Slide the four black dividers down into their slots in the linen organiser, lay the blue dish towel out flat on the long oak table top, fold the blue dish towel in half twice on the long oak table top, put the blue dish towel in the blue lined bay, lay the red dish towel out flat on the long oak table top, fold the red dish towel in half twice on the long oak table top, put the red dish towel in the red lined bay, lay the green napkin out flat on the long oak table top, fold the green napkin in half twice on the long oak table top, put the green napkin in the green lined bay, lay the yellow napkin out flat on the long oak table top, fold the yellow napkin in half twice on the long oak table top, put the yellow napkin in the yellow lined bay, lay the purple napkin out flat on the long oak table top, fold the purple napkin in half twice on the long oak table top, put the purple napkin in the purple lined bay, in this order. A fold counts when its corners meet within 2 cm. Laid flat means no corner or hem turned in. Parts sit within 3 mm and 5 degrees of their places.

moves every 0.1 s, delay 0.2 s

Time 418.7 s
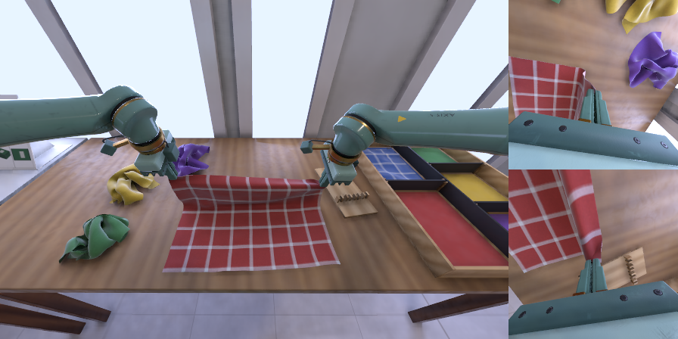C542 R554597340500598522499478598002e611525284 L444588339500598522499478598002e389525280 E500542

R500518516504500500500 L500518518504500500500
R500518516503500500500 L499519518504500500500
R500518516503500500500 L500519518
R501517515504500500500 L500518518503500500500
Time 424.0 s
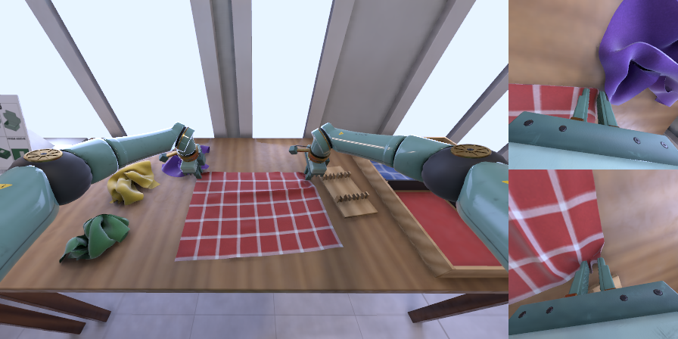C542 R556623375500597524499476597017e586547299 L446623377500597524499476597016e419550299 E500542

R500481500 L500483500
R500478499 L500478498
R500479498 L500477497
R500479499 L499477496
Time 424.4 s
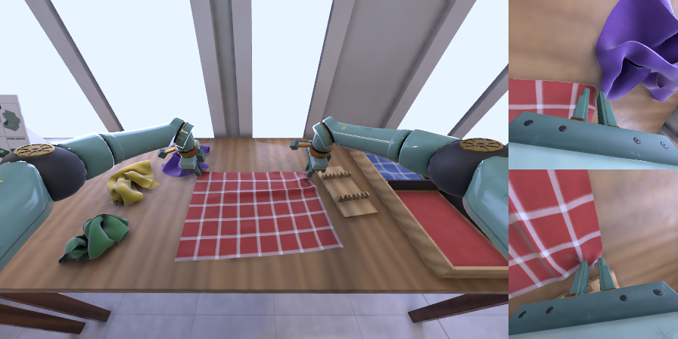C542 R556617375500597524499476597018e587544299 L446618377500597524500476597016e418547299 E500542

R500481498 L499479496
R500485498 L499484498
R500491498 L500491499
L501496500
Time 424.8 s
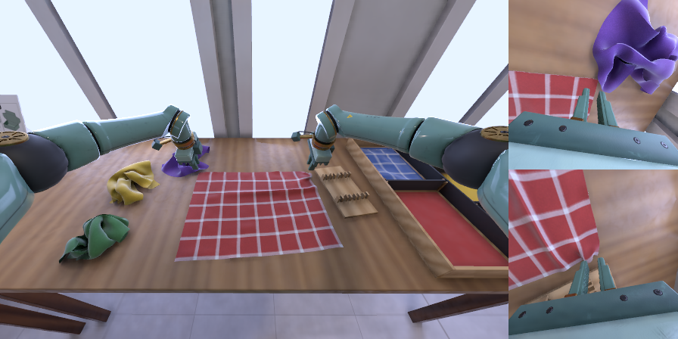C542 R557609375500597524499476597018e589539298 L446608375500597524500476597016e415541298 E500542

hold
R500499500
hold
R500500500500500500482
R499501500501500500500
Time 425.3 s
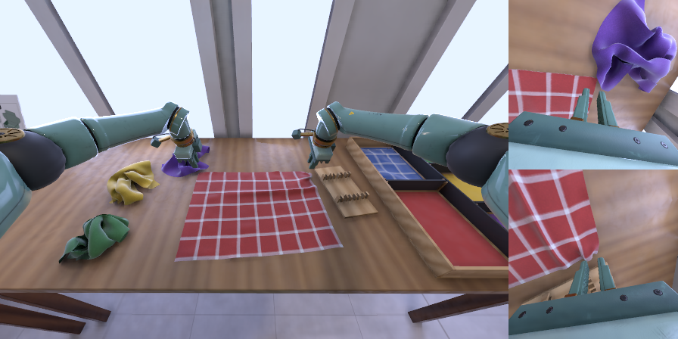C542 R557607375500597524499476597018e589538298 L446607375500597524500476597016e415540298 E500542

R499503501502500500500
R499507504505500500500
R499510506507500500500
R498511507508500500500
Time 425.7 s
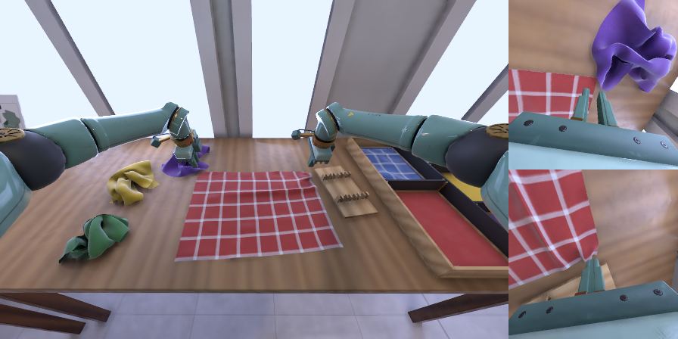C542 R556608375500597525499475597000e589538298 L446607375500597524500476597016e415540298 E500542

R497512507508500500500
R497512507509500500500
R498512507509500501500
R499512506506500501500
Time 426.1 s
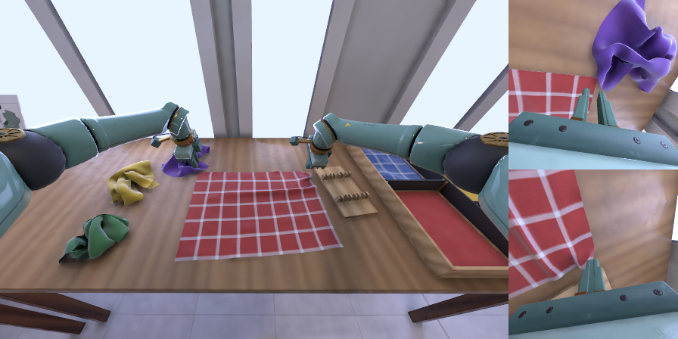C542 R555613378500593536499464593000e590542298 L446607375500597524500476597016e415540298 E500542

R499512504504500500500
R499513503503500500500
R499512502502500500500
R500509501
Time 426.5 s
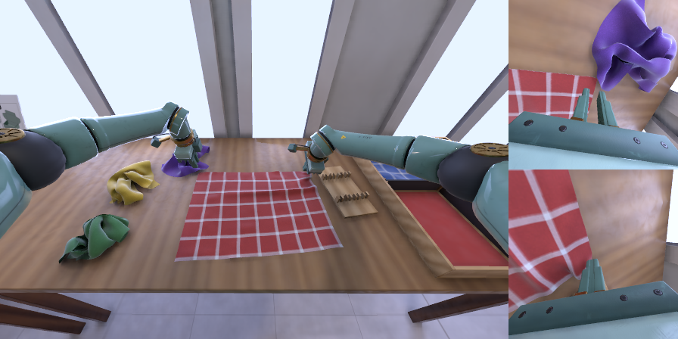C542 R555619381500590544499456590000e590546297 L446607375500597524500476597016e415540298 E500542

R500506501501500500500
R500503500
hold
hold
